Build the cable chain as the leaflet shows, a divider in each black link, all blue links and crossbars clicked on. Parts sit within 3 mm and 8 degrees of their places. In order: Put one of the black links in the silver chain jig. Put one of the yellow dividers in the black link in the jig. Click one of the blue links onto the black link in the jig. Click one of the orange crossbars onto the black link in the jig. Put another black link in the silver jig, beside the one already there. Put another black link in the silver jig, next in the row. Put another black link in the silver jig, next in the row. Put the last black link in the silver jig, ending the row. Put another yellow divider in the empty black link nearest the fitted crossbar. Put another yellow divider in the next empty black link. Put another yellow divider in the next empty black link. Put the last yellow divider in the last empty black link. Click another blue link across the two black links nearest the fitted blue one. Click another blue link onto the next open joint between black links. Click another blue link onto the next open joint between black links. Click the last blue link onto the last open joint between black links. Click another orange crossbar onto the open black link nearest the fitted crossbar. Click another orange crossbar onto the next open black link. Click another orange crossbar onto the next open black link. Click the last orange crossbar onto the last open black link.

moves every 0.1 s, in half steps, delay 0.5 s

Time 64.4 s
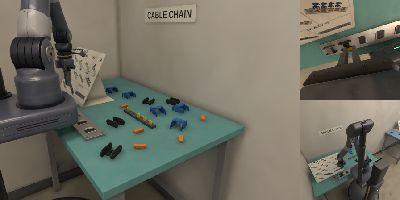C520 R393581513500600499561499420015e396447478

R501518498
R501512498
R501508498
hold
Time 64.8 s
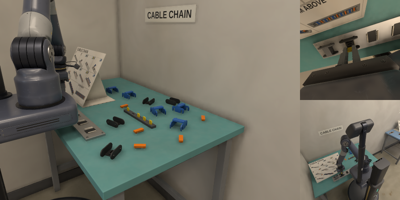C520 R387594514500600500561500420015e392455491

hold
hold
hold
hold
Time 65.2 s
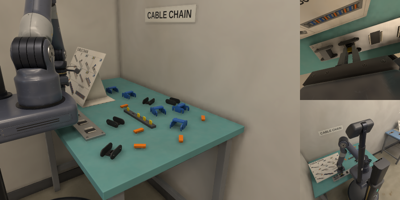C520 R387598514500600500561500420015e392457494

R503504500
R504508501
R503508500
hold
R497502498
R495502496
R498504496
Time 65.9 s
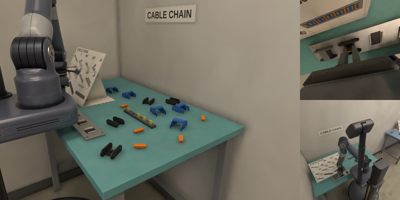C520 R387599514500600500561500420015e392458495

R503506500
R503506500500500500500
R501504498
hold
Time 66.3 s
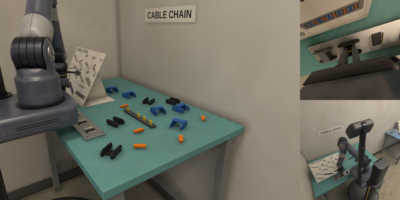C520 R387600514500600500561500420015e391459495

hold
hold
R501498498500500500514
hold
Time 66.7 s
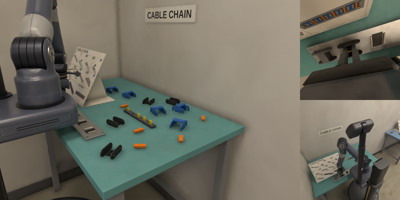C520 R387602514500600500561500421015e391460497

hold
hold
R501498498
R501490498
R501480498
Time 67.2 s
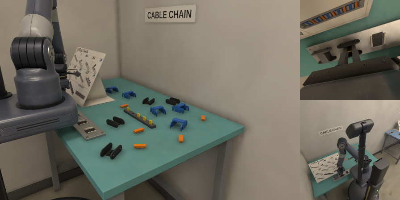C520 R387602514500600500561500421022e391460496

R501470498
R503458500500498500537
R512446497500494500500
R528434493500488500500
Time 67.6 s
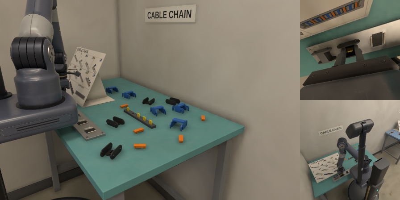C520 R387601514500600500561500421029e391459496

R549424492500482500500
R563424493500478500500
R572426492498474499500
R576428490498474499500
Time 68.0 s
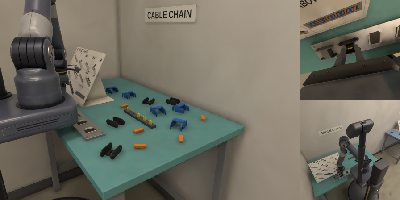C520 R388594514500600500562500421038e393453487

R579426490500474500500
R577430491500474500500
R581436489500472497500
R587444486500470497500
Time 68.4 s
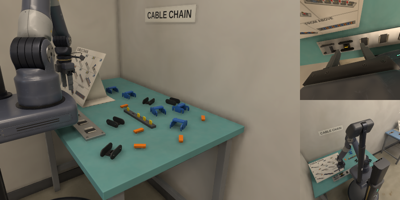C520 R399577513499600500573501431066e402443470

R595460482498468499500
R600480478498468499500
R602500475498466499500
R601516474500466497500
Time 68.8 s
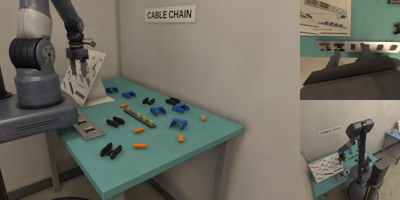C520 R416561511499600500585501447066e405439454

R604528476500466497500
R602532482501466498500
R600534488500468500500
R602534492498468499500
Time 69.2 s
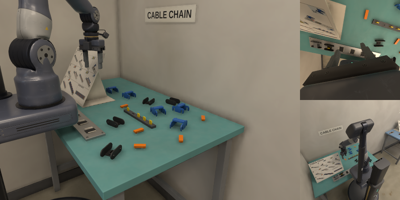C520 R437554508499600500595501469066e409439452

R602536498500466497500
R602538502500466497500
R603540503500468497500
R600538504501468498500
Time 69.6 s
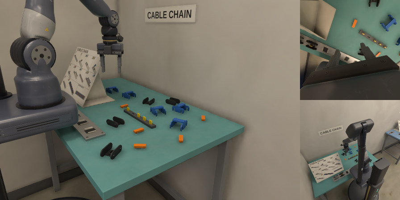C520 R459560503499600501600501495066e421442458

R600538504501468498500
R600538504500468497500
R602538502498466499500
R599538503500468500500
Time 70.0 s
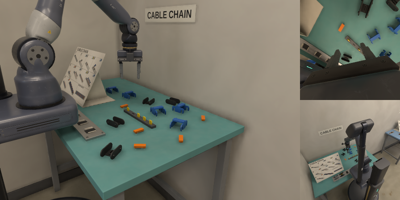C520 R481568503499600500598501520066e437450465

R599538503501468498500
R599538503501468498500
R596542503501468498500
R588544504500472497500
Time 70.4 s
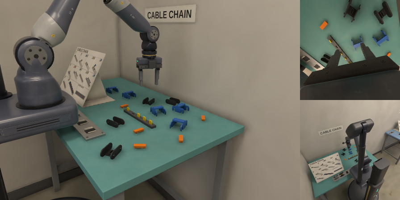C520 R503576504499600500590501543066e453461470

R563540503500478497500
R537538501501486498500
R517528501501494498500
R506518499
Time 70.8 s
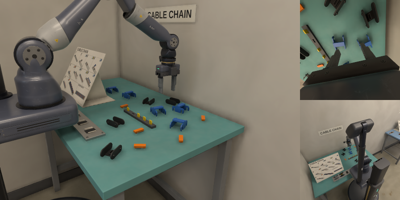C520 R525584505499600500577501564066e468477472

R500508500
R498506499
hold
hold
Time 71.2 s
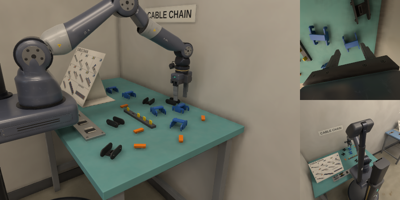C520 R537594506499600500567500575066e475488473

hold
hold
hold
R498512503
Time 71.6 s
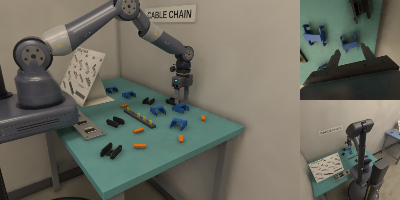C520 R538595506500600500567500575066e475489473

R496526505500498500500
R496536502
R497534500
R498526499
R500510500
hold
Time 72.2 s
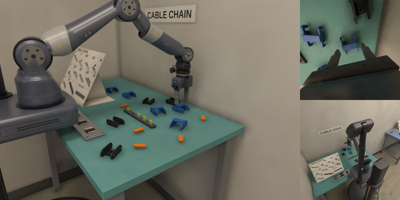C520 R537598506500600500566500575066e476491474

R498500499
R498500499500500500460
R498498499500500500460
R498498499500500500460
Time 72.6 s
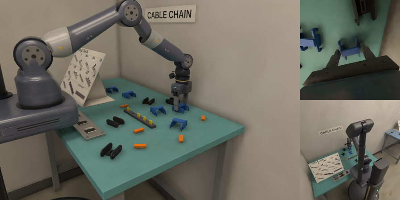C520 R537604507500600500566500575066e477494475

R498498499500500500460
R498498499500500500490
R498498499500500500490
R498496499500500500490
R498488499
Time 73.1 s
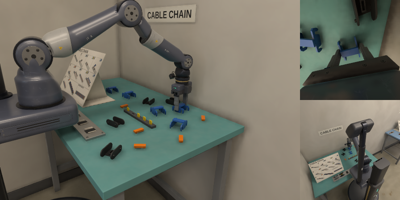C520 R537604507500600500566500575051e477494475

R498474499
R498460499
R497448498
R484438498
R464432498500502500500
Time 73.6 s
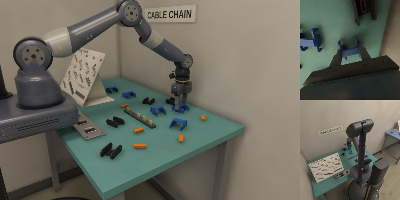C520 R537603507500600500566500575051e477494475

R436442499500504500500
R413454499
R400466496500502500500
R397474497500504500500
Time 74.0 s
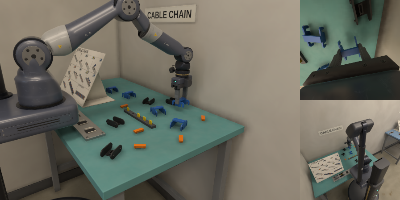C520 R536592506500600500566500575051e473486473

R397478497500504503500
R397478497500504503500
R394478497
R394478497500504500500
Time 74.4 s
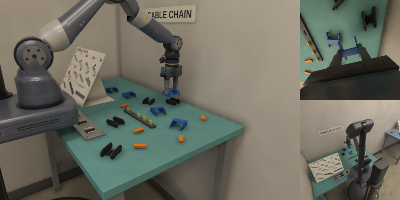C520 R519582506501600500568500574051e462470472

R397478497
R400478496499504502500
R395478495
R395478495502504501500
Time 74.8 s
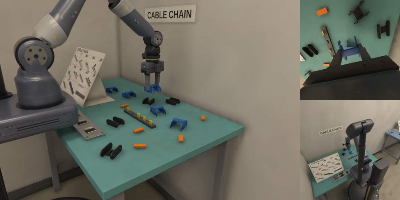C520 R496577505500600500570500572051e448458470

R397478497502504501500
R398480498
R398480498499502502500
R398482498499504502500
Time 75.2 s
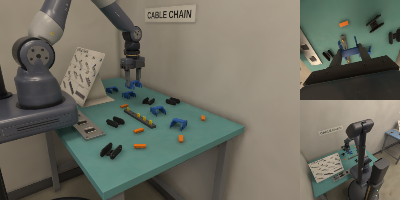C520 R473573505500600499572500570051e434449467

R398484498500504503500
R396488501502504501500
R399498511
R400510519500504503500
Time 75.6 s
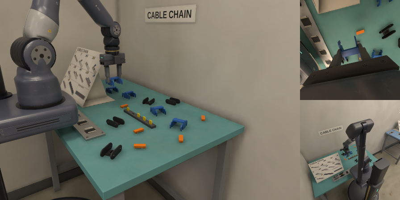C520 R450568504501600500574500568051e419443462

R403524529500504503500
R409532534
R412538539500502503500
R413542542500504503500
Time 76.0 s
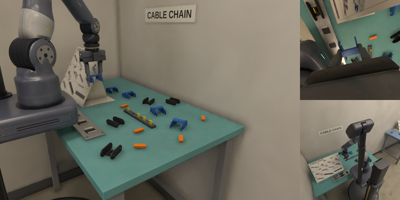C520 R427566504501600500575499566051e409440457

R414542543502504501500
R413544542502504501500
R420548539
R430550535500502503500
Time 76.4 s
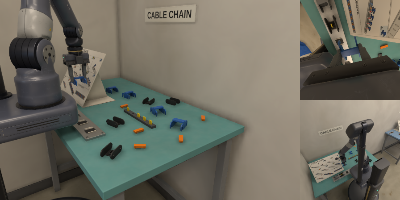C520 R406573511500600500577500564051e403442466

R452546524
R475540513500502500500
R490528507
R498516503502500501500
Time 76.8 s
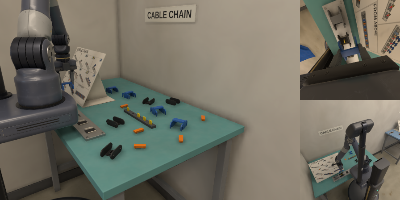C520 R388583519501600500579500562051e394449481

R500510500
hold
hold
R501500498
